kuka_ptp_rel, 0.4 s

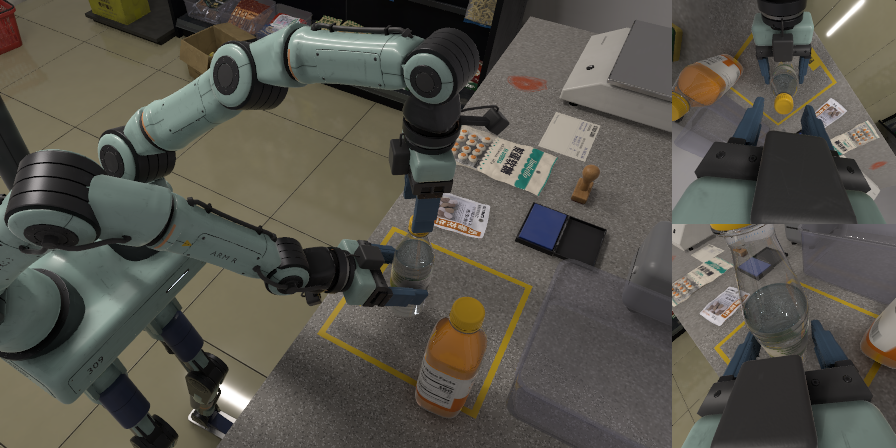R joints -40 48 -9 97 -20 -18 2, 502 227 82, 60 66 -46, 74 -67 0, 74. L joints -4 38 12 36 -29 105 -140, 501 226 246, 0 1 -100, -58 81 0, 55. Torso joints 340. Camera 668 -279 793, -34 57 -75, 86 51 0

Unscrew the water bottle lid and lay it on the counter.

R: PTP_REL {A1 0.30, A2 1.69, A3 0.69, A4 -3.32, A5 -0.23, A6 1.66, A7 0.33}
L: PTP_REL {A1 1.85, A2 -1.25, A3 0.21, A4 6.45, A5 0.92, A6 -4.68, A7 1.16}
L: GRIP(51.0)
